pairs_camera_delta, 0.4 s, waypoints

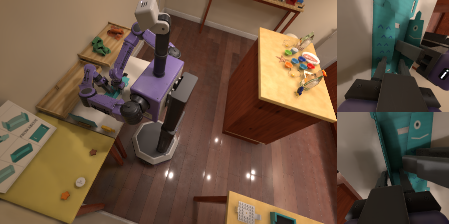R -400 -168 1251, -14 48 86, -90 -42 9, 35. L -464 -166 1219, 48 63 61, 79 -1 -62, 35. Base. Camera 1865, 13 -49 -86

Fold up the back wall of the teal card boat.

R: position x=-1 y=+1 z=+5 rotation rx=-0.1 ry=+0.4 rz=-0.1 grip=+1 | L: position x=-9 y=-16 z=-18 rotation rx=+3.5 ry=-6.6 rz=+4.2 grip=+1 | base forward=+0 left=+0 turn_left=+0.0
